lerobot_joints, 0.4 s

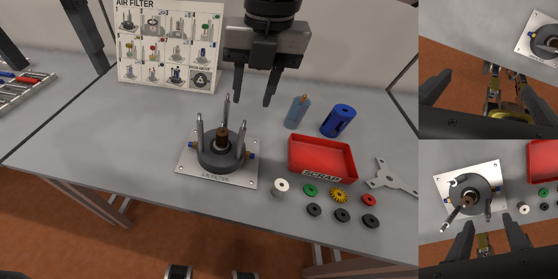R joints 102 23 -81 100 -77 101 -93, 397 -49 225, 0 -1 -100, -14 -99 1, 44. L joints -16 134 43 114 -44 88 -134, 332 229 314, 0 0 -100, 0 -100 0, 110. Torso joints 410. Base. Head 5 50. Camera 117 7 428, 64 6 -77, 9 -100 0
{"right_j1.pos": 101.7, "right_j2.pos": 23.1, "right_j3.pos": -81.2, "right_j4.pos": 100.0, "right_j5.pos": -76.8, "right_j6.pos": 101.5, "right_j7.pos": -92.7, "right_grip.pos": 40, "left_j1.pos": -15.8, "left_j2.pos": 133.6, "left_j3.pos": 42.5, "left_j4.pos": 114.5, "left_j5.pos": -44.3, "left_j6.pos": 88.4, "left_j7.pos": -133.6, "left_grip.pos": 100, "t1.pos": 409.8, "forward.pos": 0.0, "left.pos": 0.0, "turn_left.pos": 0.0, "pan.pos": 4.9, "tilt.pos": 50.0}

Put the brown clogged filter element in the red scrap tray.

{"right_j1.pos": 98.0, "right_j2.pos": 14.3, "right_j3.pos": -84.6, "right_j4.pos": 92.1, "right_j5.pos": -82.1, "right_j6.pos": 97.2, "right_j7.pos": -93.1, "right_grip.pos": 40, "left_j1.pos": -15.8, "left_j2.pos": 133.6, "left_j3.pos": 42.6, "left_j4.pos": 114.4, "left_j5.pos": -44.2, "left_j6.pos": 88.4, "left_j7.pos": -133.6, "left_grip.pos": 100, "t1.pos": 409.7, "forward.pos": 0.0, "left.pos": 0.0, "turn_left.pos": 0.0, "pan.pos": 4.9, "tilt.pos": 49.9}
